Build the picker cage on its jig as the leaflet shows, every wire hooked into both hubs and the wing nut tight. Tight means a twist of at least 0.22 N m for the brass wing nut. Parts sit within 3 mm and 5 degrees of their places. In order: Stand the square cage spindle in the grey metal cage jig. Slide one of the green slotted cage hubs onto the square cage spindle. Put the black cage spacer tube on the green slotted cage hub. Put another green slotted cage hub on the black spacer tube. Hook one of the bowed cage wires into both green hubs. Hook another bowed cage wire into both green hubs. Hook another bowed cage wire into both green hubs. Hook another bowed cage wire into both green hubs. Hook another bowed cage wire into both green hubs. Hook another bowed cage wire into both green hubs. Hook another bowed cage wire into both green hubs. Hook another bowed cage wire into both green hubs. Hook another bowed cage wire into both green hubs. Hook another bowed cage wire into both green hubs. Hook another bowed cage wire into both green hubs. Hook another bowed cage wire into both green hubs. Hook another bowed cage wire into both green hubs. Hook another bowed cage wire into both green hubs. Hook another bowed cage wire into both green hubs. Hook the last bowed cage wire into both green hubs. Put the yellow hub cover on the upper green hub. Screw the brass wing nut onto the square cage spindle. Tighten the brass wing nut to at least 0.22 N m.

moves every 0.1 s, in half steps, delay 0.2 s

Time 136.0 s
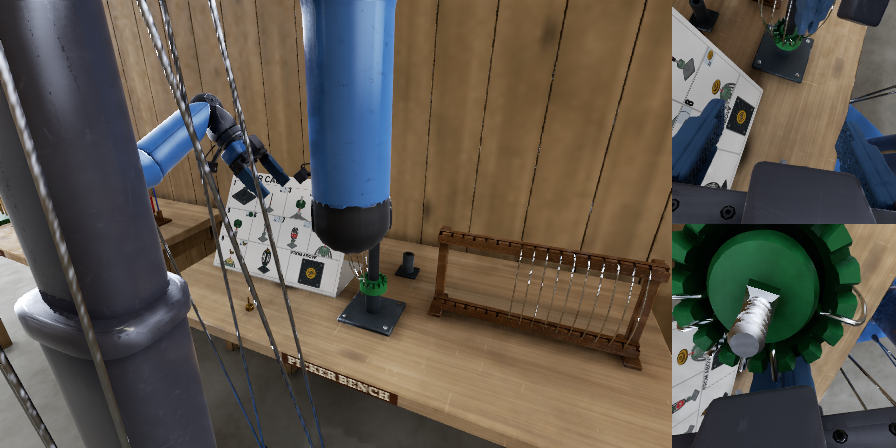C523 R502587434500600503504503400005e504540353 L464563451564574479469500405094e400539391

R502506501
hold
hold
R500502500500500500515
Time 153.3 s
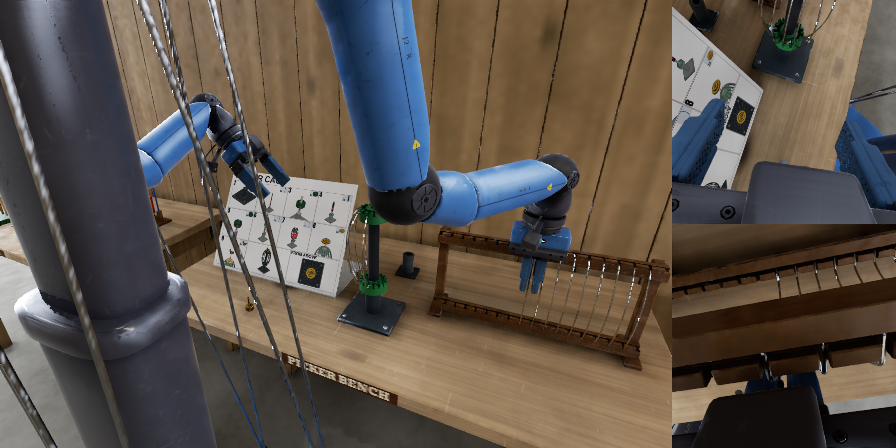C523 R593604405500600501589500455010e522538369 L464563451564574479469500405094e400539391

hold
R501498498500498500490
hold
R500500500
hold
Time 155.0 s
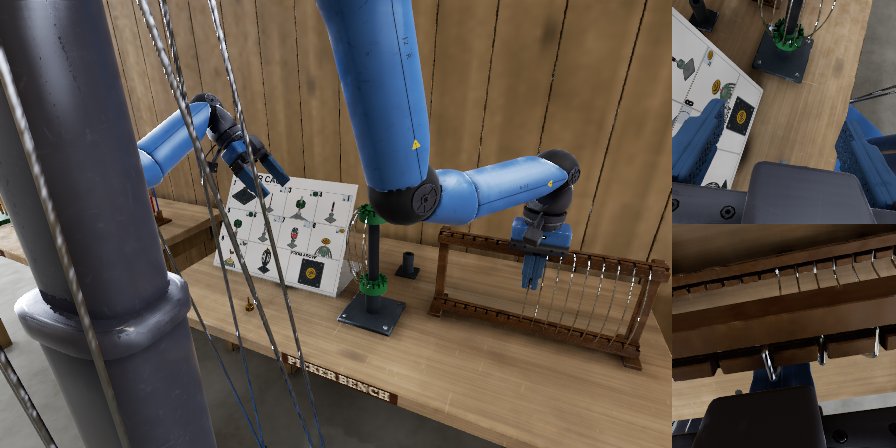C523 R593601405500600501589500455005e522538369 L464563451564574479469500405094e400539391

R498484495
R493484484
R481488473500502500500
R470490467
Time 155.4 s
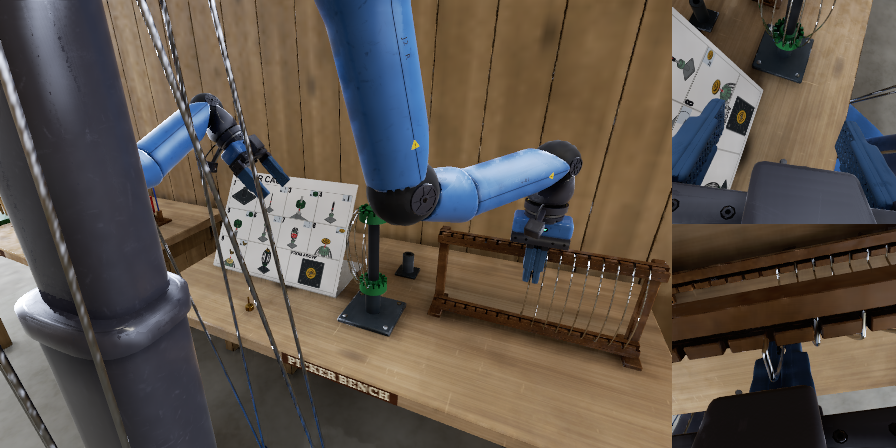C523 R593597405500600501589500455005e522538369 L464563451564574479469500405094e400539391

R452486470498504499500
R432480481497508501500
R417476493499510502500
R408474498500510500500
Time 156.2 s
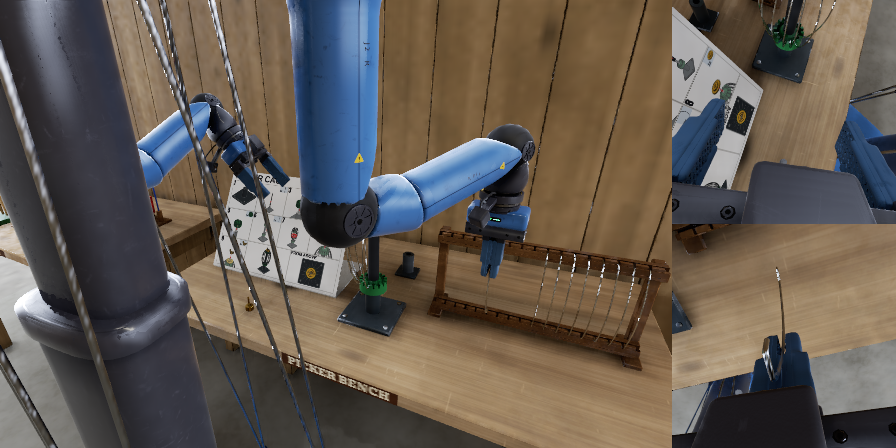C523 R566589397501600500585499447005e498540356 L464563451564574479469500405094e400539391

R402486514500510500500
R401486516502512501500
R401486516501512503500
R403488515501510503500
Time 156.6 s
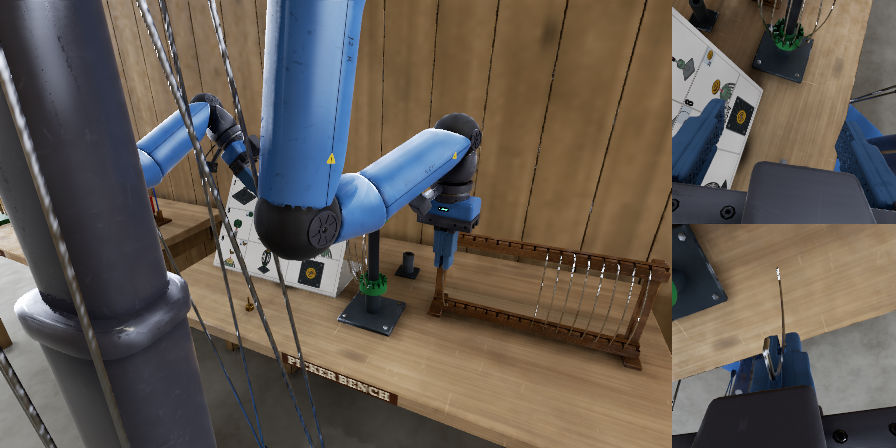C523 R545584399501600499580499440005e487537344 L464563451564574479469500405094e400539391

R404492513501510503500
R404496513501512503500
R404498520501512503500
R408498532501512503500
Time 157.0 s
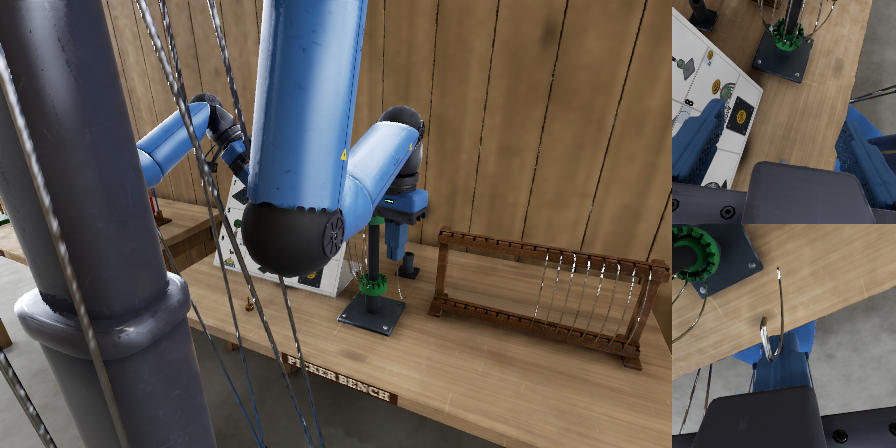C523 R523582402501600500574499433001e490534330 L464563451564574479469500405094e400539391

R419500545501510503500
R435500554499510502500
R463500554499508502500
R500502549
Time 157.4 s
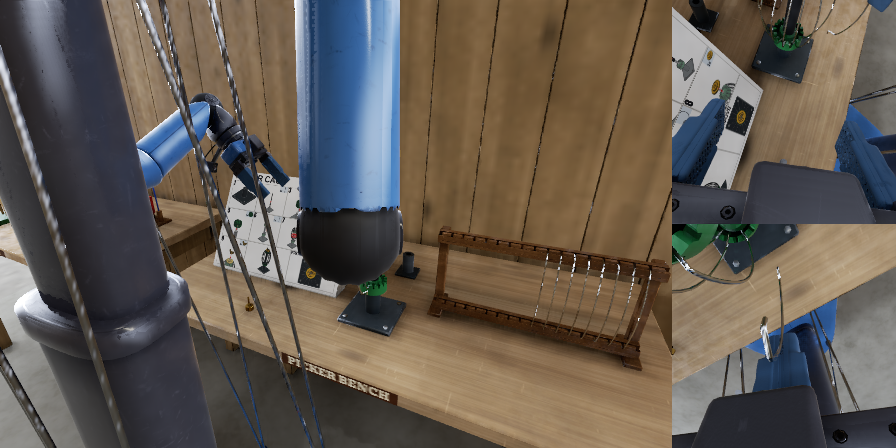C523 R504581408501600500568500427001e504535329 L464563451564574479469500405094e400539391

R524504538
R531504530
R529502525
R521502517
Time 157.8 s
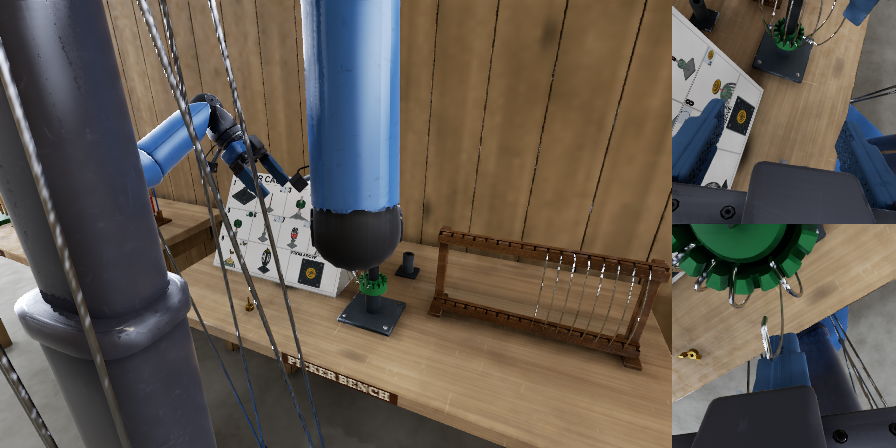C523 R502582418500600499566500424001e504538340 L464563452564574479469500405094e400539391

R513500512
hold
hold
R500500500
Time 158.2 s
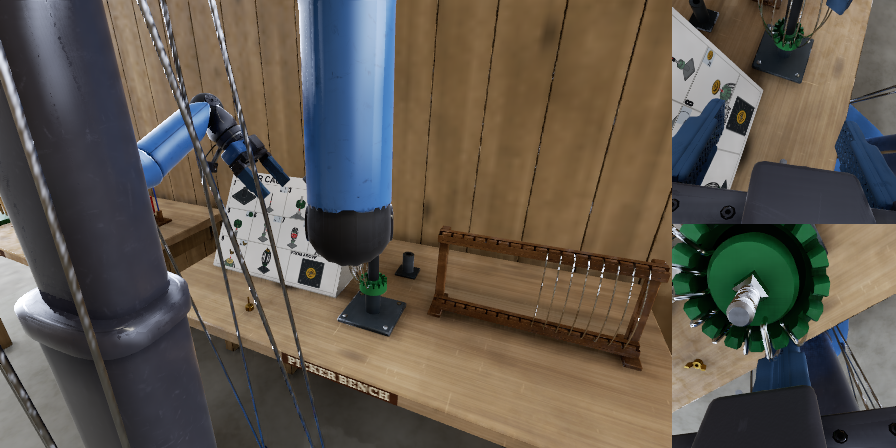C523 R506582422499600500566500425001e503539344 L464563451564574479469500405094e400539391

hold
R500502500
R498504499
R496506499
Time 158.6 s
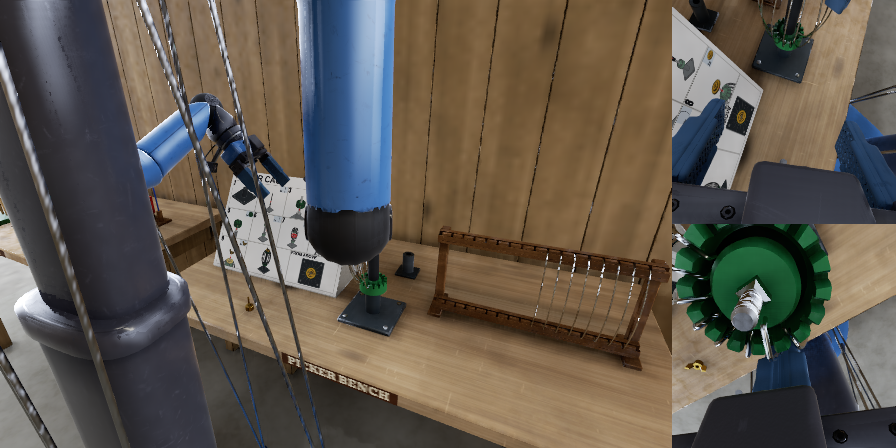C523 R507582422500600500566500425001e503539344 L464563451564574479469500405094e400539391

R496508499
R498510499
R499512497500500500500
R499516497
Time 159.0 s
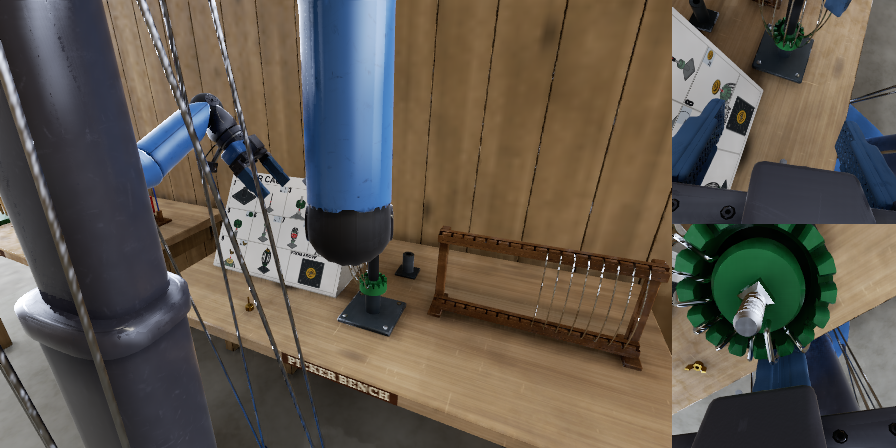C523 R506583422500600500566500424001e503539344 L464563451564574479469500405094e400539391

R499520497
R501522498
R503526497
R503528497
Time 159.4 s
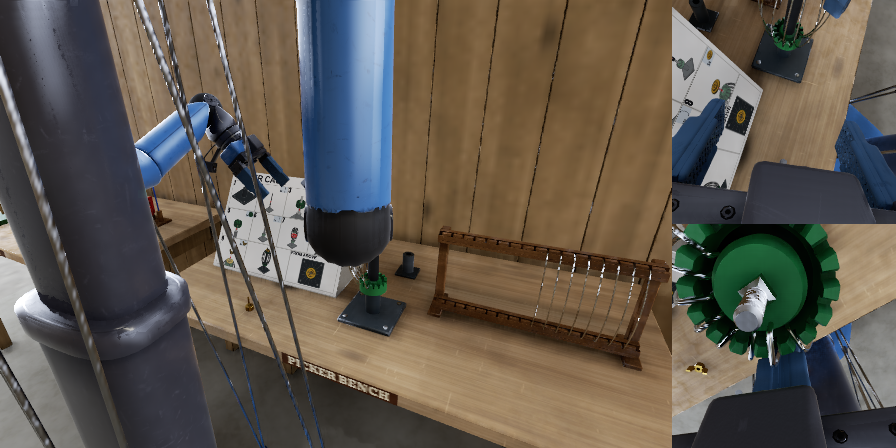C523 R506584422501600502565501424001e503539343 L464563451564574479469500405094e400539391

R503530497
R501528496
R502526494
hold
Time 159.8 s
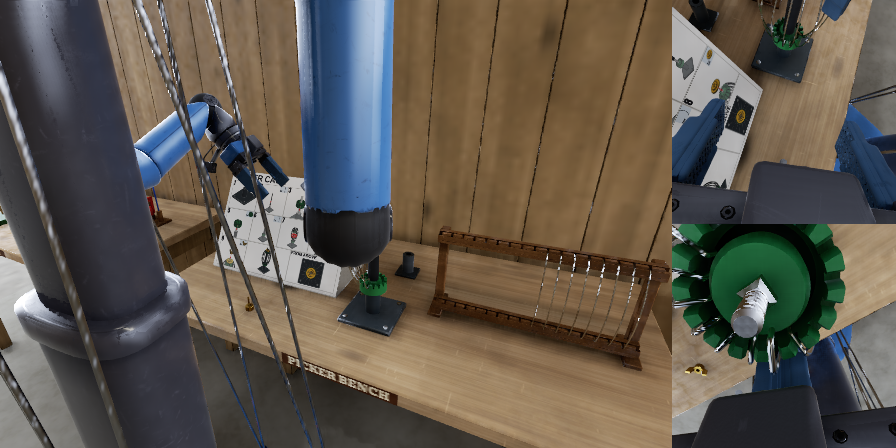C523 R506585423501600502565501424002e503539343 L464563451564574479469500405094e400539391

hold
hold
R501516496
R501512496
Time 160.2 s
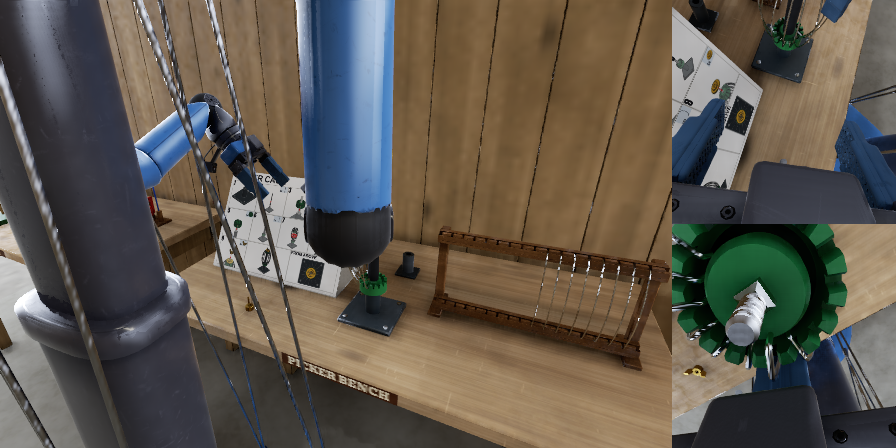C523 R506586422501600502566500424001e503539343 L464563451564574479469500405094e400539391

R501506496
R501500496
R501496498
R499492497
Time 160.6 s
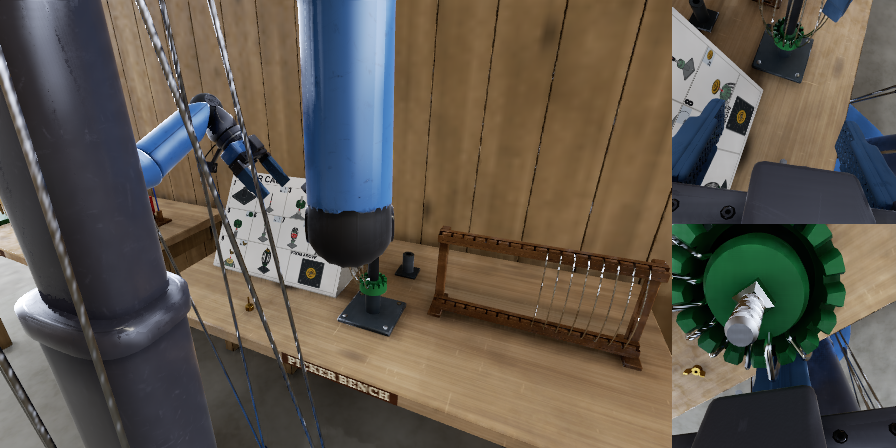C523 R506586422501600501566500424001e503539343 L464563451564574479469500405094e400539391

R498488499
R500490500
R500494500
hold
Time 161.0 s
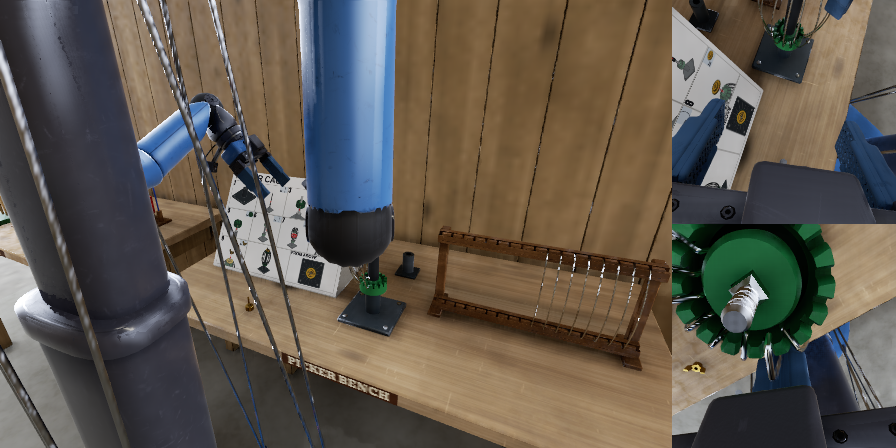C523 R506584422500600500566500424001e503539343 L464563451564574479469500405094e400539391

hold
R500500500500498500500
R499502497502494501500
R497504497502490501500
R498504495502488501500
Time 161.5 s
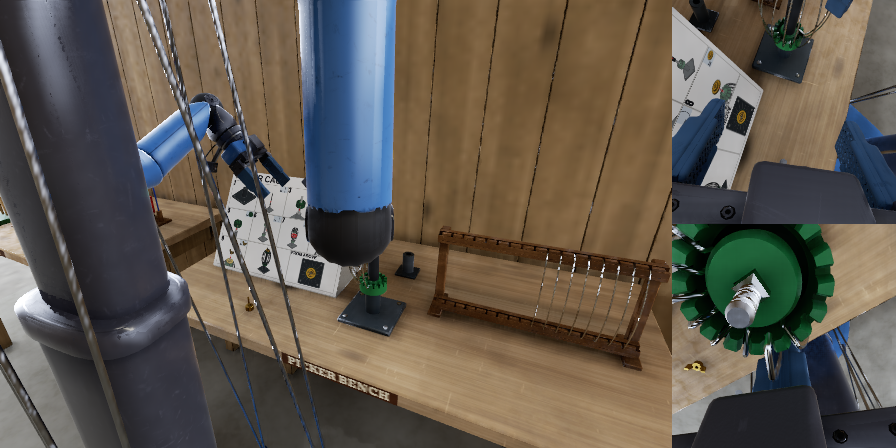C523 R506583422500600500566500425001e503539343 L464563451564574479469500405094e400539391

R500502496502490501500
hold
R500500500500498500500
hold
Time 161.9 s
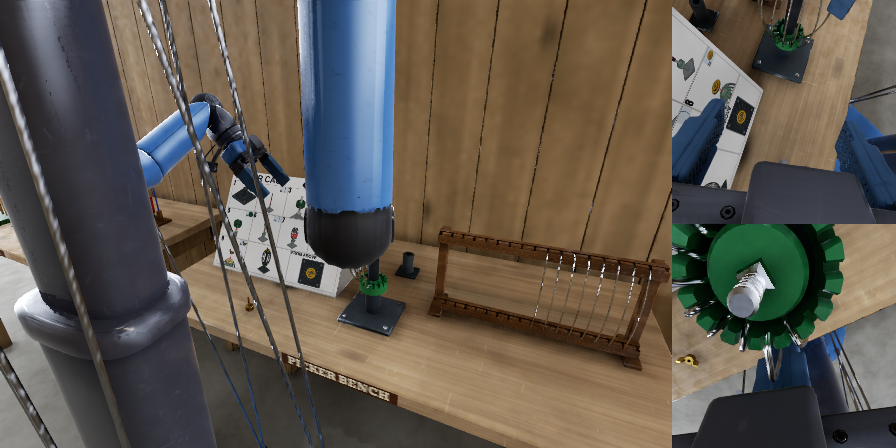C523 R506584421499600502572502430001e503538341 L464563451564574479469500405094e400539391

hold
R498504499
R498508499
R498510499
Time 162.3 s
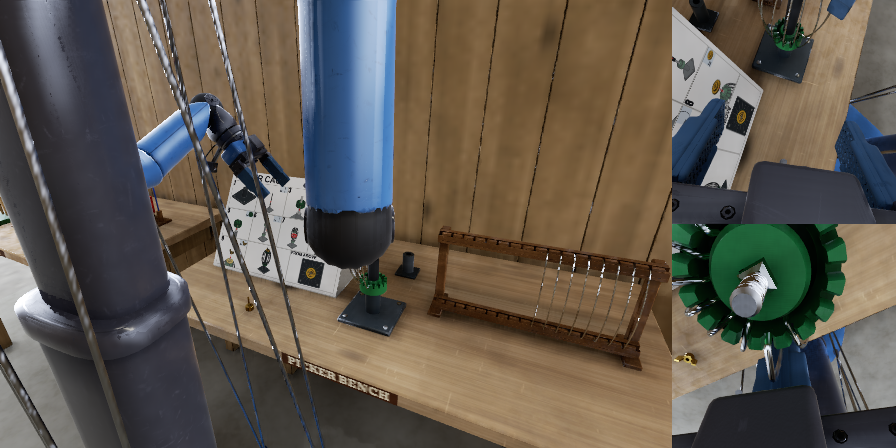C523 R506584421499600502572502431001e503538341 L464563451564574479469500405094e400539391

R500508500
R500508500
R501508498
R501506498
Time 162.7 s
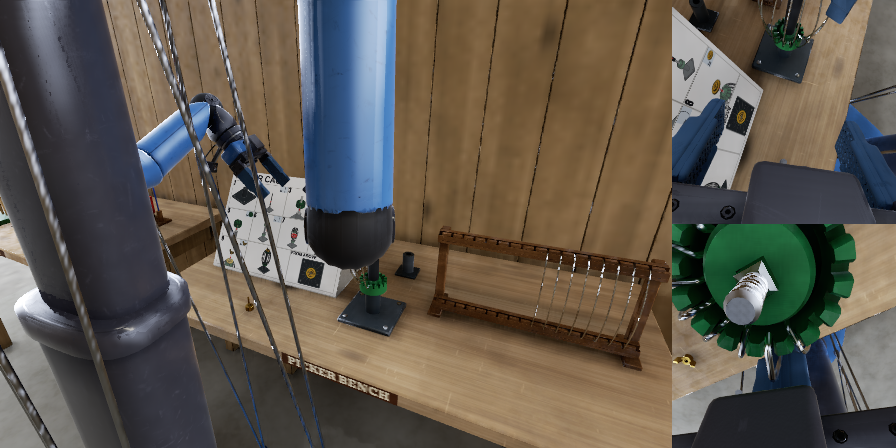C523 R505586421499600502572502431001e503538341 L464563451564574479469500405094e400539391

R500506500
R500508500
R500508500
R500506500
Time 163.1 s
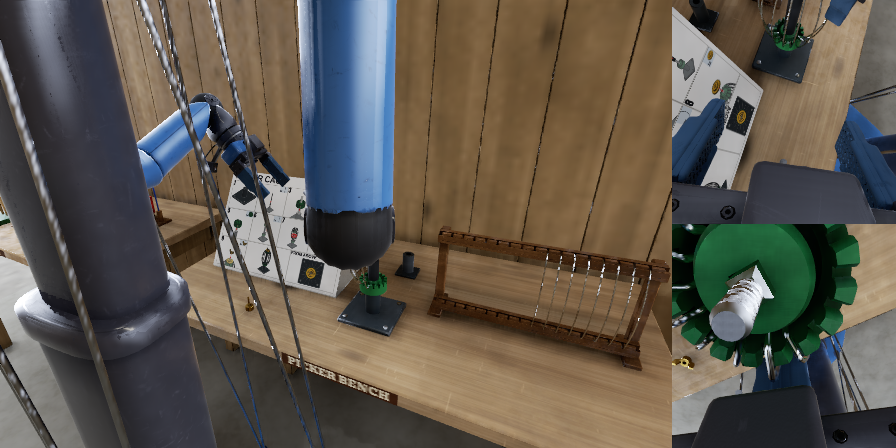C523 R505588421499600502572502431001e503538341 L464563451564574479469500405094e400539391

R500506500
R500506500
hold
R498502499
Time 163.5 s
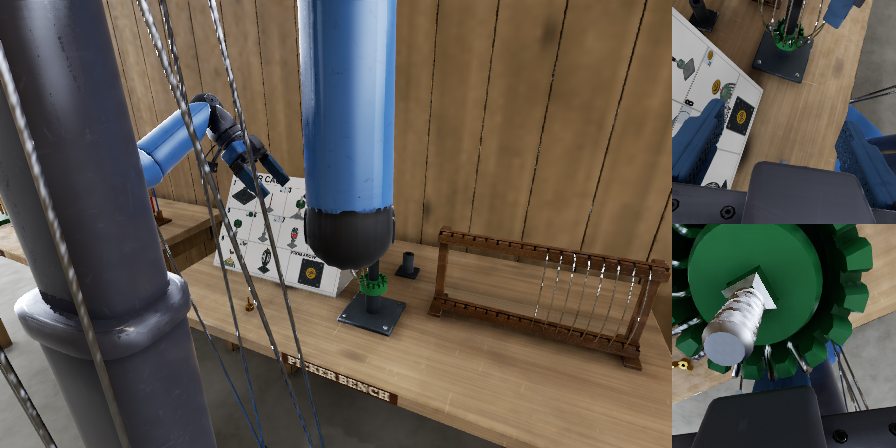C523 R505589421499600502572502431001e503538341 L464563451564574479469500405094e400539391

hold
hold
hold
R500502500500500500515
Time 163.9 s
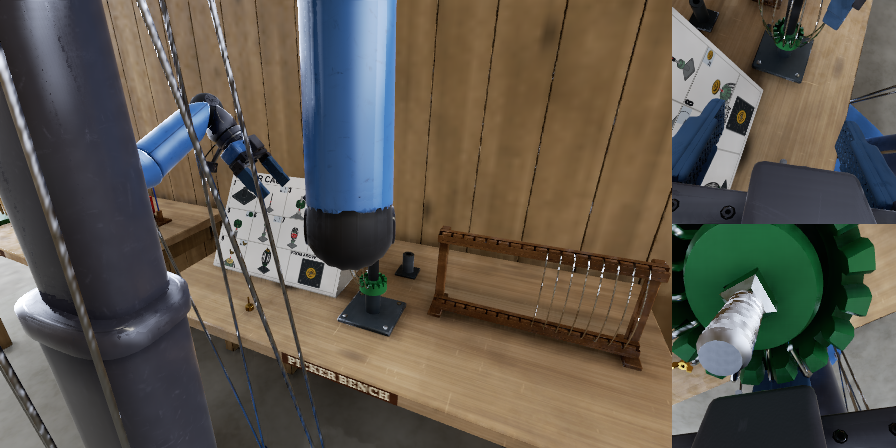C523 R505590421500600502572502431001e503538340 L464563451564574479469500405094e400539391

R500502500500500500508
hold
hold
hold
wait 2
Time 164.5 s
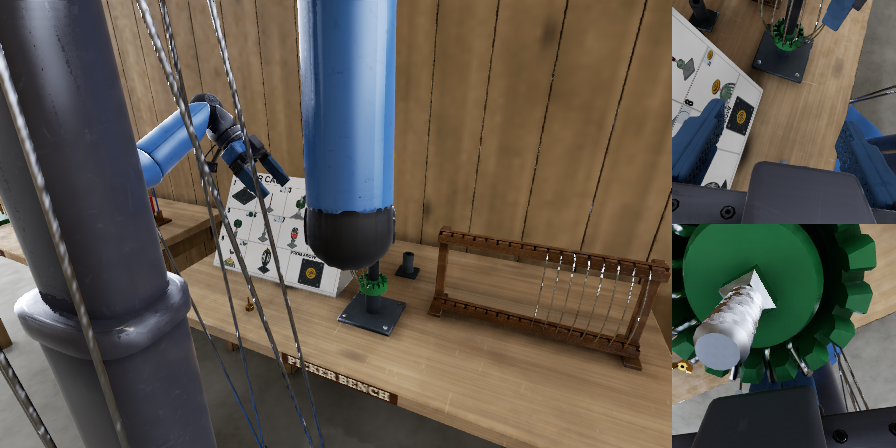C523 R505590421500600502572501431009e503538340 L464563451564574479469500405094e400539391

hold
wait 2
R497496497
R491490490500504500500
R484488485498508499500
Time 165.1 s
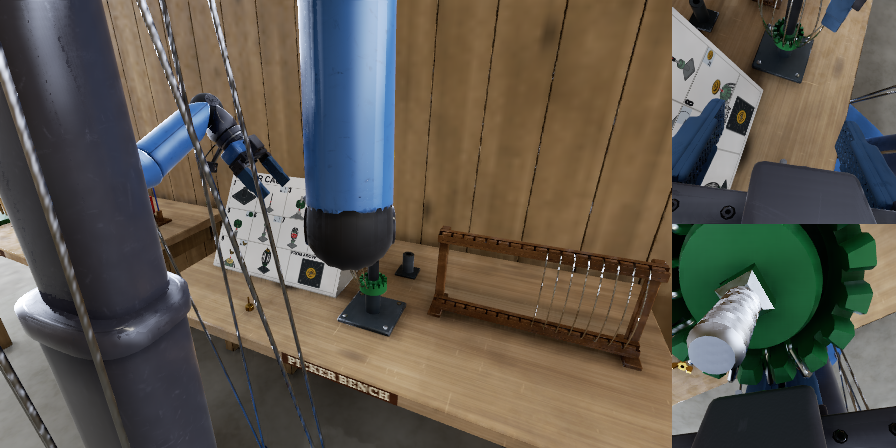C523 R505590421500600502572502431009e503538340 L464563451564574479469500405094e400539391

R480484486498508499500
R481482482498508499500
R486484477497508501500
R502488468
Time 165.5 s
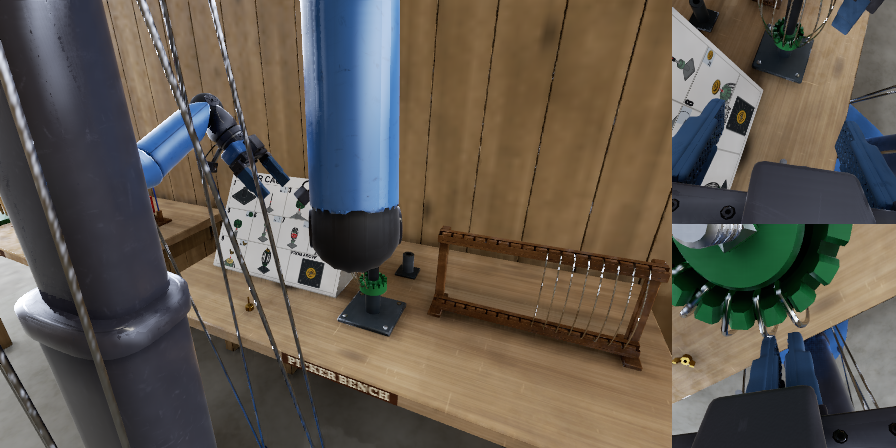C523 R502587418500600501569500427009e504538338 L464563451564574479469500405094e400539391

R529494460500498500500
R558498458500492500500
R577500464500490500500
R589500477500490500500
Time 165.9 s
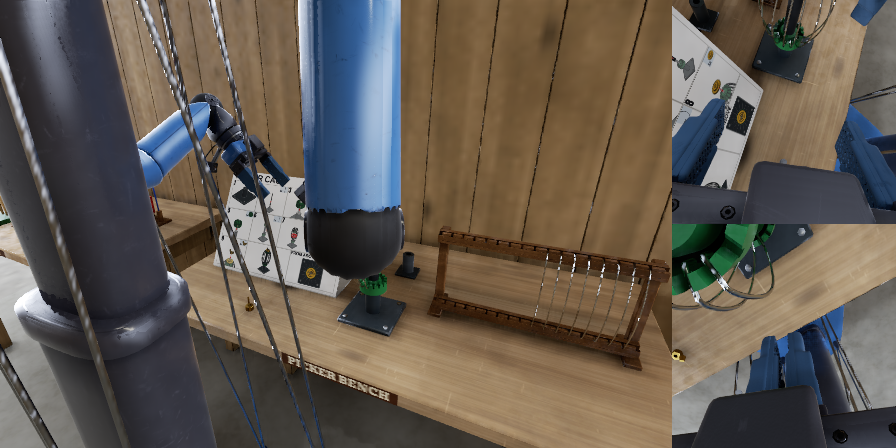C523 R505585410500600500568500427009e504536332 L464563451564574479469500405094e400539391

R594500492501490498500
R597502500499490497500
R597506496499488497500
R597510489499488497500
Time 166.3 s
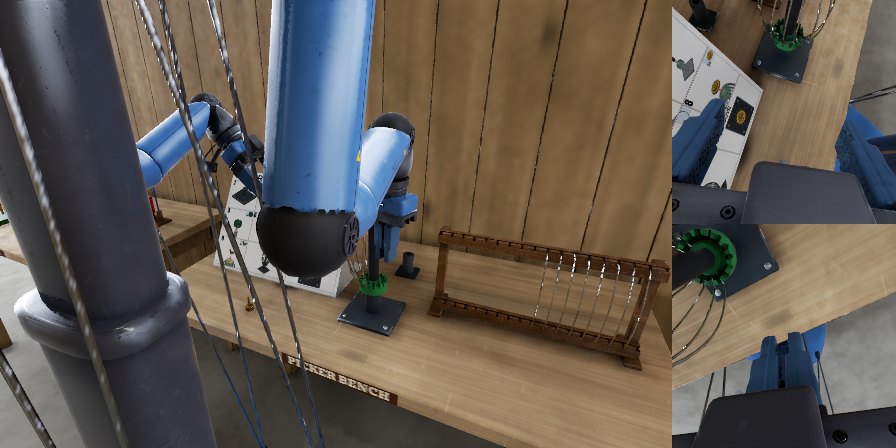C523 R524585406499600501573501432009e492535332 L464563451564574479469500405094e400539391

R595510482499490497500
R596510480498490499500
R598510481498488499500
R597512483501488498500
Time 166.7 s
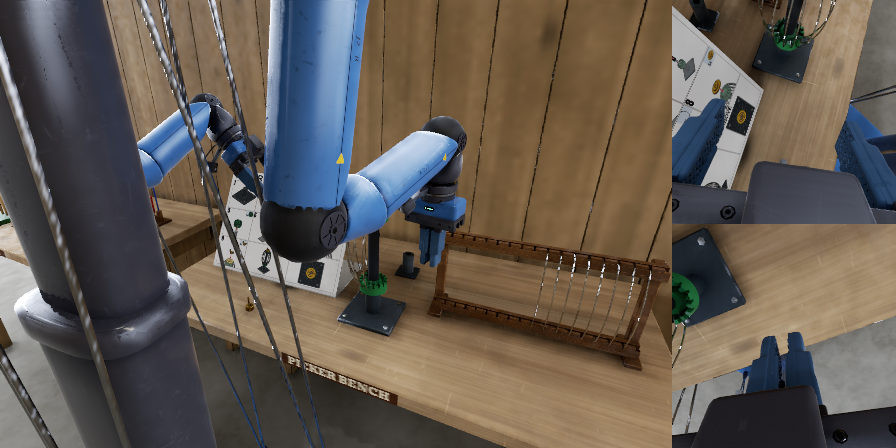C523 R545587403499600500579501438009e490538345 L464563451564574479469500405094e400539391

R597516483501490498500
R595520484499490497500
R592526485499490497500
R592530485499490497500
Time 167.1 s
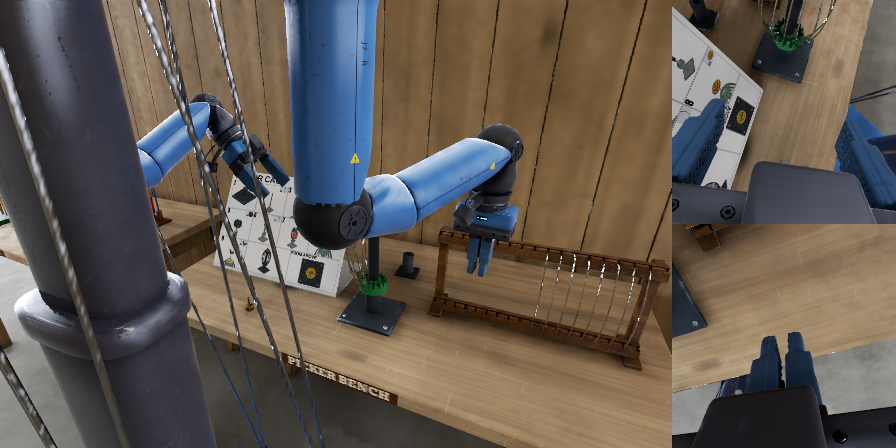C523 R567590399499600501583501445009e498540356 L464563451564574479469500405094e400539391

R590530486499488497500
R580528489499490497500
R569524495500492500500
R552518506500494500500
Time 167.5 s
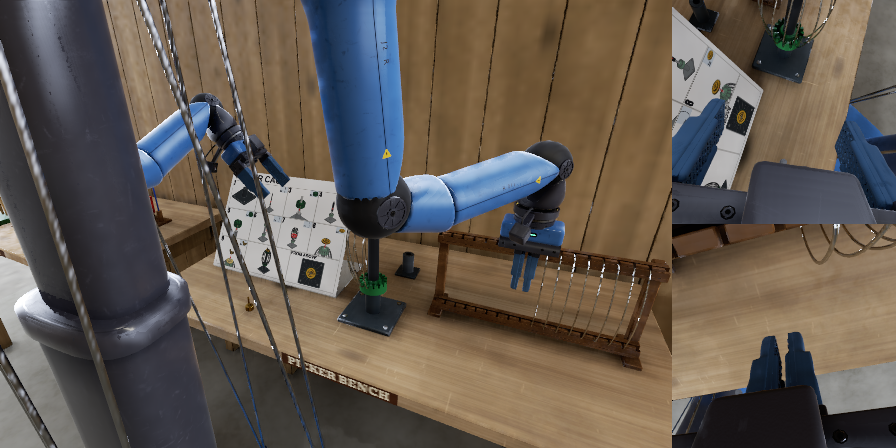C523 R586597396500600500588500452009e511540363 L464563451564574479469500405094e400539391

R533514515
R518514520
R513512520
R509508516
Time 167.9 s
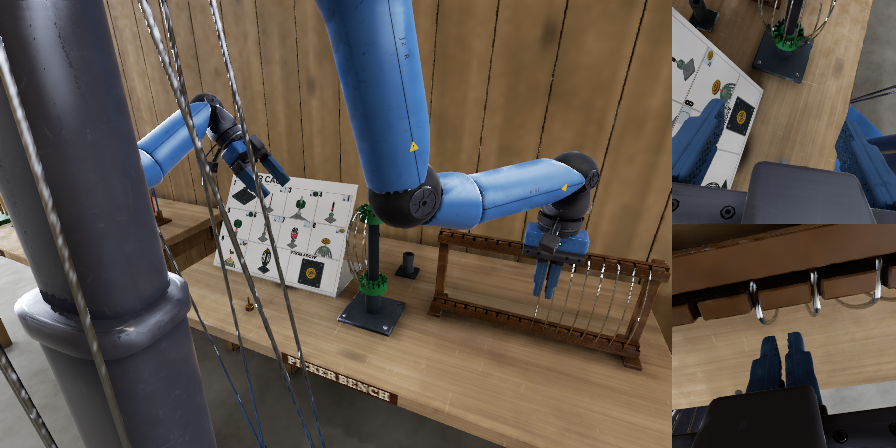C523 R596601398499600500589501455009e522538367 L464563451564574479469500405094e400539391

R507504516
R506504513
R504504510
R503502508
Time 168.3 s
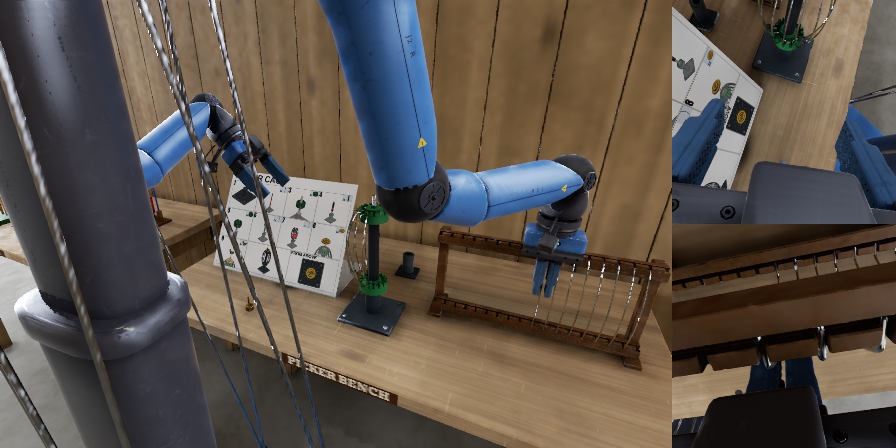C523 R598603401500600500589500455009e525537369 L464563451564574479469500405094e400539391

hold
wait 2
R500498500500500500491
hold
R500500500
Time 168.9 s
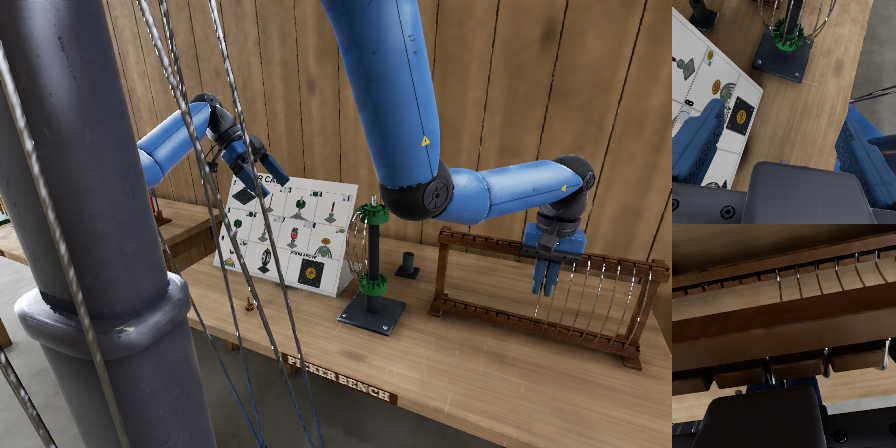C523 R598604403500600500589500455009e526537370 L464563451564574479469500405094e400539391

hold
hold
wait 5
R500496500
R500488500
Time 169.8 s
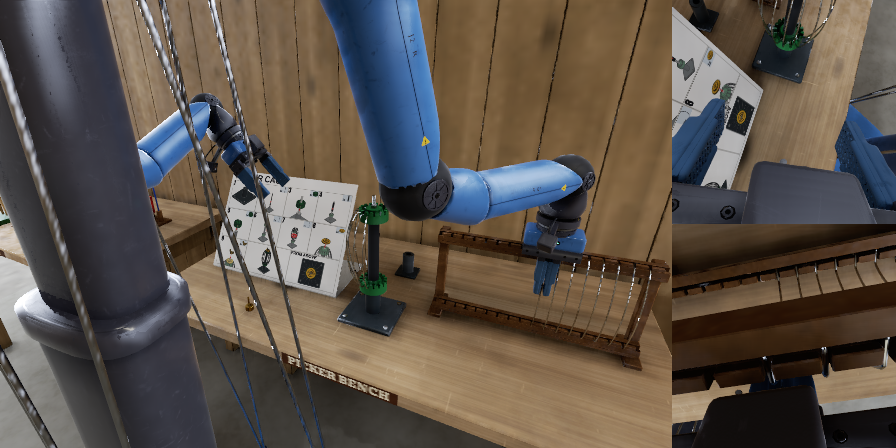C523 R598604403500600500589500455005e526537370 L464563451564574479469500405094e400539391

R502482501
R502480501
R500480500
R500484500
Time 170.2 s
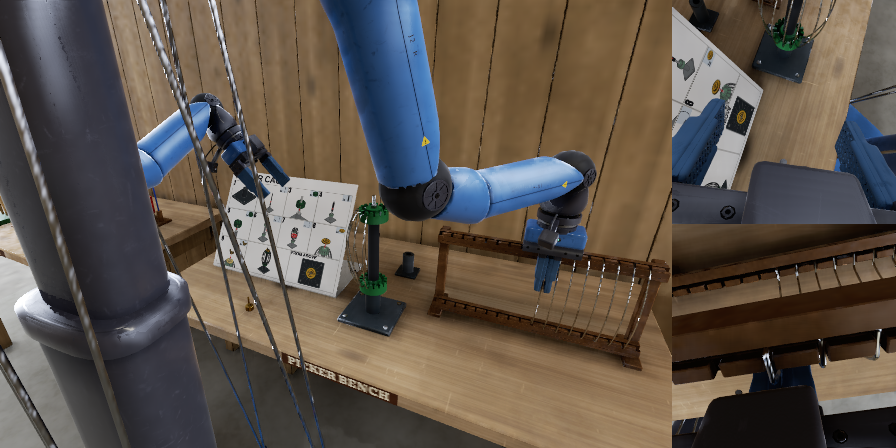C523 R599601403500600500589500455005e526537370 L464563451564574479469500405094e400539391

R498486495
R493486484
R484490474500498500500
R476492469500492500500
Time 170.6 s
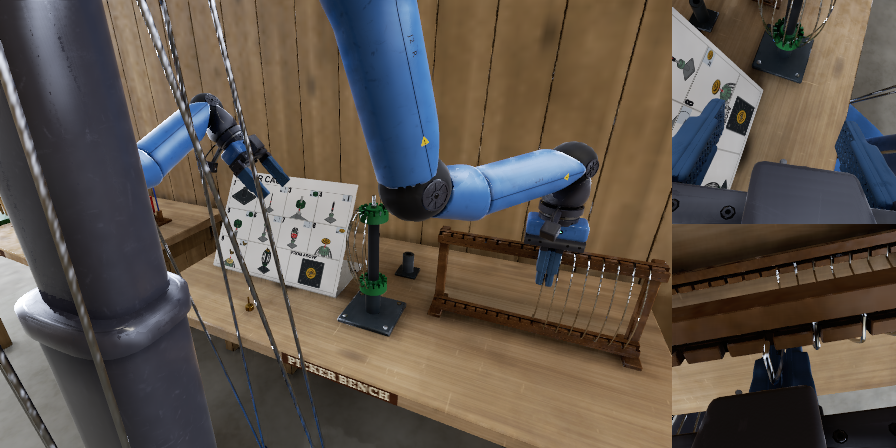C523 R598598402500600500589500455005e526537370 L464563451564574479469500405094e400539391

R468492477500484500500
R465490497500474500500
R465490512500468500500
R467490519500466500500
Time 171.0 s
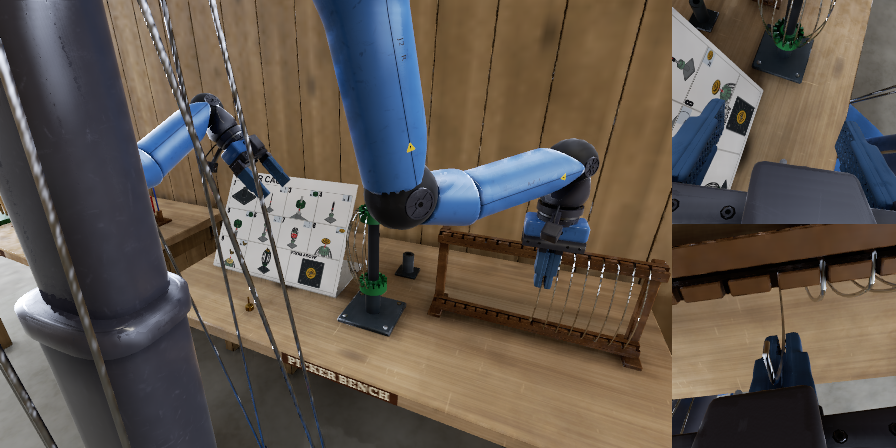C523 R594596397500600500592500461005e520539366 L464563451564574479469500405094e400539391

R468490520500464500500
R469490518500464500500
R465488516500464500500
R465488516500464500500
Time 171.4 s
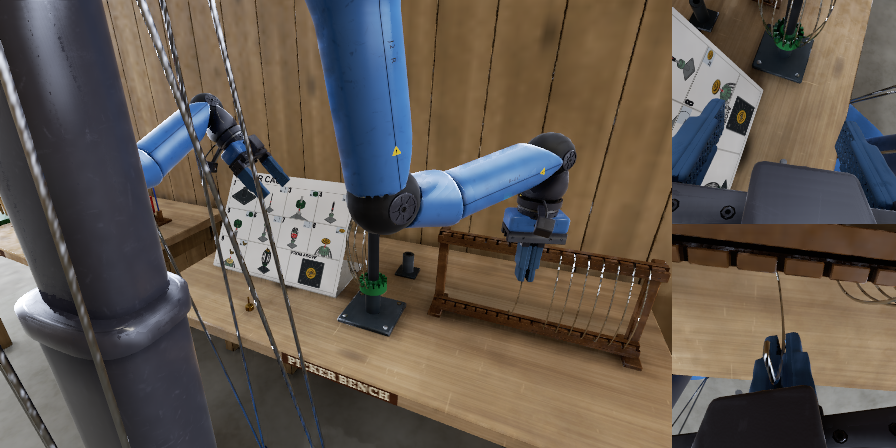C523 R586593400500600500599500486005e514539365 L464563451564574479469500405094e400539391

R465488518500466500500
R465490518499466502500
R467488519499464502500
R468488520502464501500
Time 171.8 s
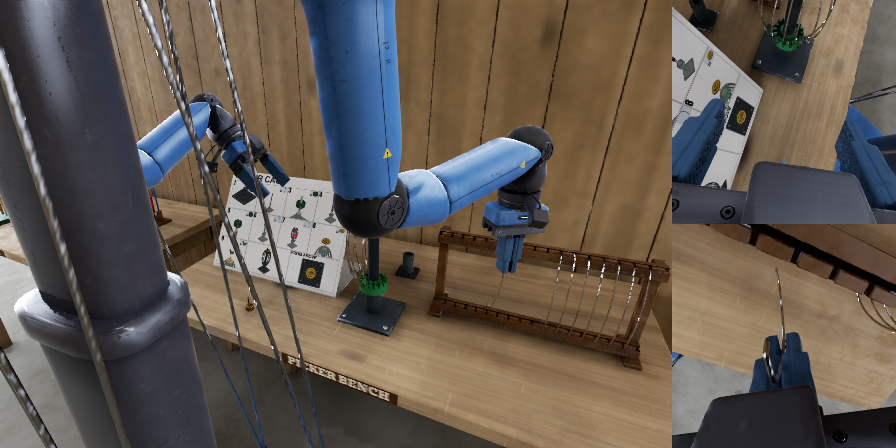C523 R578591404501600500599500514005e510540363 L464563451564574479469500405094e400539391

R469490518502464501500
R467490517500464500500
R467488517500466500500
R467488517500466500500
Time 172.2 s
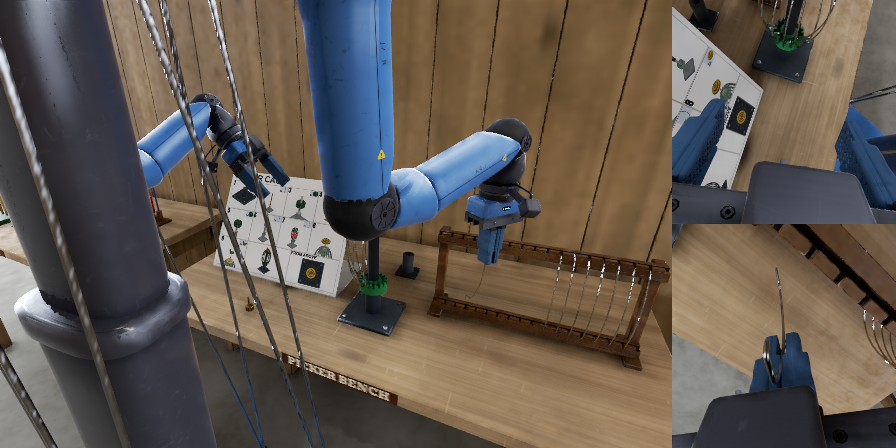C523 R571588408500600500591500541005e507540362 L464563451564574479469500405094e400539391

R468490520500464500500
R470490520500464500500
R468492520499464502500
R468492520501464503500
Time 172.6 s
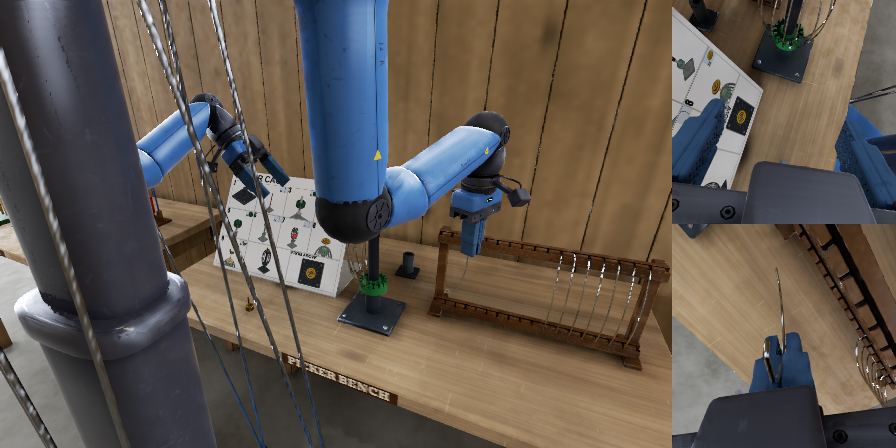C523 R564586412501600500577500564005e504540360 L464563451564574479469500405094e400539391

R468492520502466501500
R468492522500466500500
R468492522500464500500
R470492522502464501500
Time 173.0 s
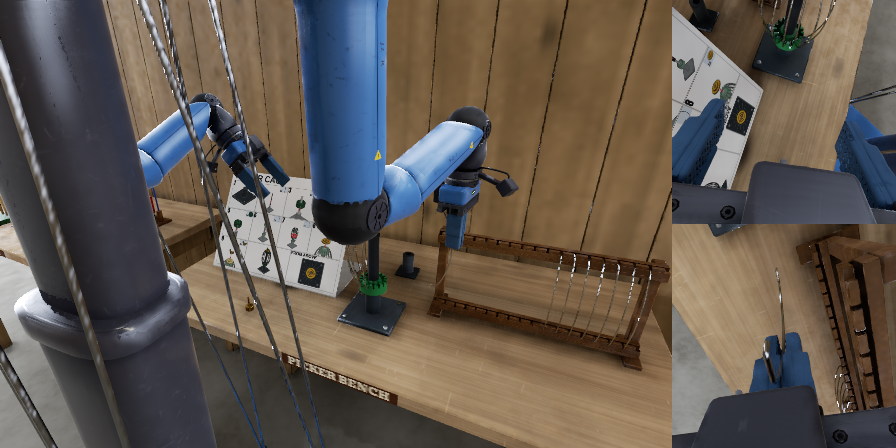C523 R557584417500600500556500583005e503540359 L464563451564574479469500405094e400539391

R470492522502464501500
R471492523500464500500
R480496524500466500500
R491498529499466502500
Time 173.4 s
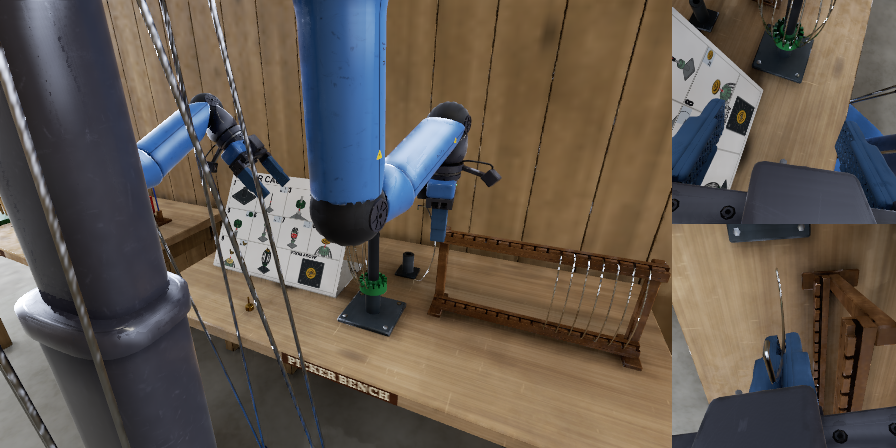C523 R550582422500600500531500595005e503540359 L464563451564574479469500405094e400539391

R499500534499464502500
R505500536500464500500
R504500538500466500500
R500498537502466501500
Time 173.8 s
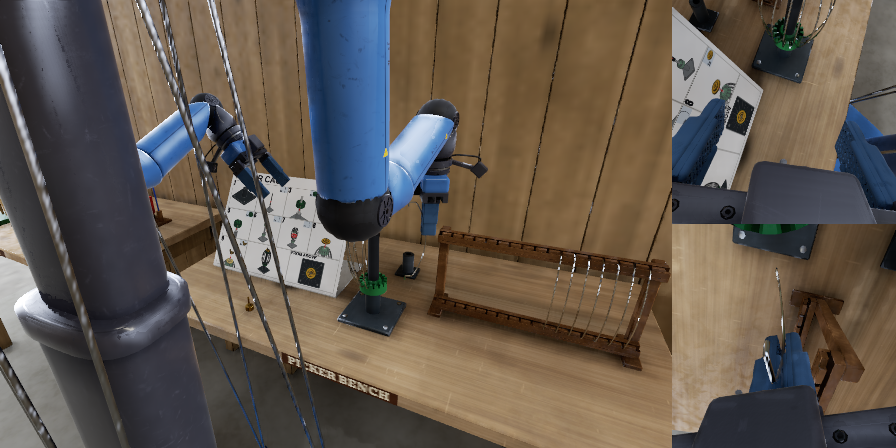C523 R547582428500600500504500600005e505540363 L464563451564574479469500405094e400539391

R494498536502464501500
R491498538500464500500
R489498539501464498500
R488498536500464500500
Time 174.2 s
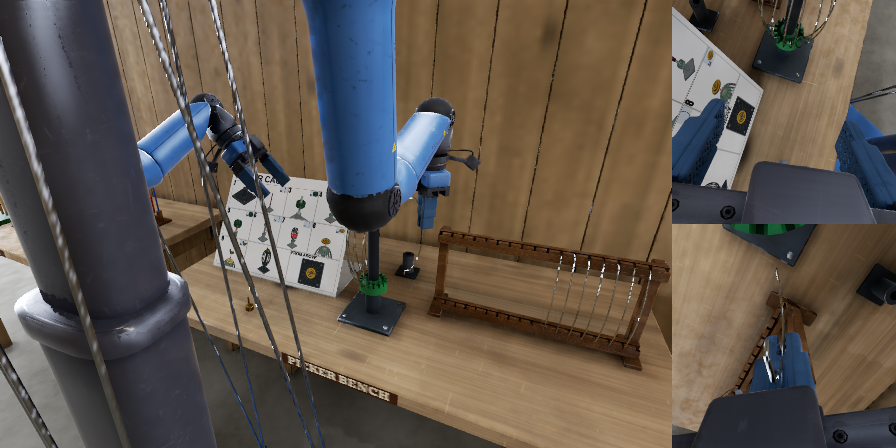C523 R547582437499600500476500597005e509540369 L464563451564574479469500405094e400539391

R486498535502466501500
R484498535502466501500
R482498534500464500500
R478498532500464500500
